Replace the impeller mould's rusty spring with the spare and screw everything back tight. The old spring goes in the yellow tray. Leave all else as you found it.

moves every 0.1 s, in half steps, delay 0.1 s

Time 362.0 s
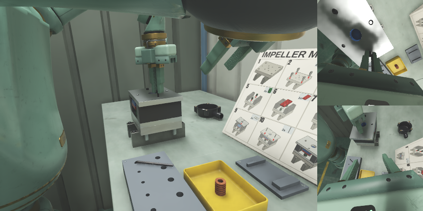C516 R531511356458571557581501559070e512487268 L498529389500600500585500447009e462438440

L500500500
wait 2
L498500499
L498502499
L498504499
L498504499
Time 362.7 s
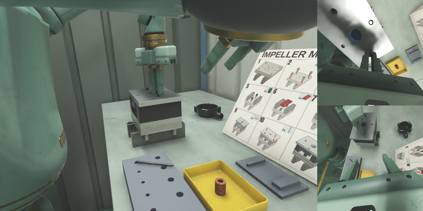C516 R531511356458571557581501559070e512487268 L498530389500600500585500447009e462439440

hold
L500502500
hold
hold
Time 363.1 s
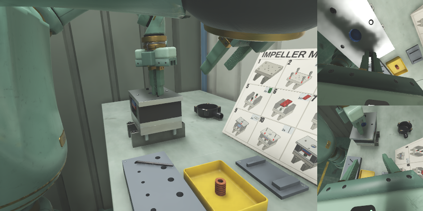C516 R531511356458571557581500559070e512487268 L498531389500600500585500447009e463439440

L498498499
hold
L498498499500504500500
L500498500500522500500
L500500500500544500500
